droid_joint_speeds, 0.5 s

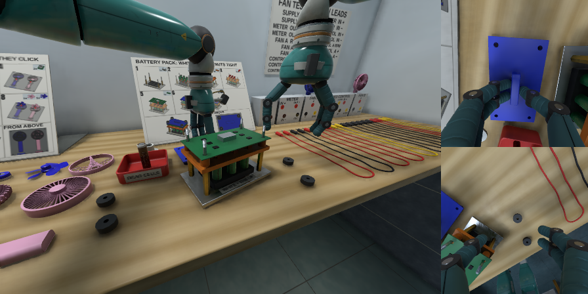R joints 97 67 -72 104 -87 86 -12, 494 -204 105, -1 0 -100, -34 -94 0, 85, tips 0 -55 146, 12 47 147, -12 47 147. L joints 100 22 -72 55 -97 86 -102, 589 -2 32, 0 0 -100, -90 -43 0, 12, tips 0 16 146, 12 -13 147, -12 -14 147. Torso joints 432. Head -6 25. Camera 194 -10 201, 90 -9 -42, -10 -99 0

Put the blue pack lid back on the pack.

[-0.13, 0.01, -0.05, -0.04, -0.11, -0.13, -0.21, 0.61, 0.000, 0.025, 0.000, 0.000, -0.032, 0.000, 0.000, -0.035, 0.000, 0.05, 0.03, 0.02, 0.03, 0.03, 0.06, 0.02, 1.00, 0.000, -0.022, -0.007, 0.000, 0.017, -0.005, 0.000, 0.020, -0.005, 0.000, 0.00, 0.00]
